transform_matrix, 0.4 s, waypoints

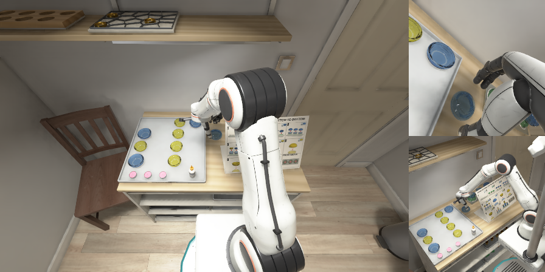R 683 116 99, 1 -22 -97, 99 -13 4, 98, tips 21 7 177, 33 126 178, 9 126 178, -14 57 94, -30 55 85. Base. Head 0 50. Camera 19 157 828, 64 0 -77, 0 -100 0
matrix: 0.135 0.991 0.008 0.683 0.966 -0.130 -0.222 0.116 -0.219 0.038 -0.975 0.099; gripper: 0.098; thumb: 0.021 0.007 0.177; index: 0.033 0.126 0.178; middle: 0.009 0.126 0.178; ring: -0.014 0.057 0.094; little: -0.030 0.055 0.085
base: 0.000 0.000 0.000
head: -0.001 0.881

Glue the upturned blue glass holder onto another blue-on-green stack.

matrix: 0.551 0.834 0.005 0.703 0.833 -0.550 -0.059 0.087 -0.046 0.036 -0.998 0.100; index: 0.034 0.126 0.178; ring: -0.014 0.057 0.093; little: -0.030 0.056 0.085
